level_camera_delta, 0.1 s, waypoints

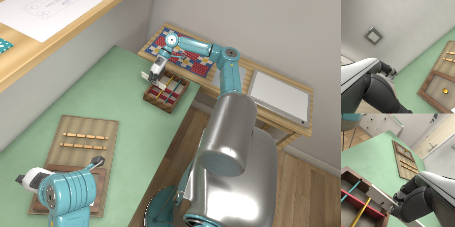R 84 842 780, -3 100 -4, -58 -5 -82, 0, tips 15 38 124, 22 52 125, 4 53 125. L -190 623 154, 0 100 0, 94 0 -34, 96, tips 15 12 123, 21 -106 124, 4 -106 125. Base. Camera 1779, 16 81 56, 98 -19 0

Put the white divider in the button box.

R535499525501489499501t500509497i499494498m500497499 L500500500 B500499500
